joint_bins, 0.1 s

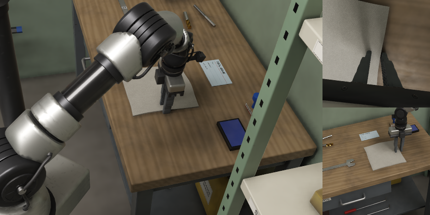R joints -65 56 26 84 -26 44 57, 87 584 835, -5 6 -100, 67 -74 -8, 24. Torso joints 214. Camera 458 -349 1868, -26 64 -72, 88 47 9

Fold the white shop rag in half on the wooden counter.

128 127 128 128 129 129 128 32 128
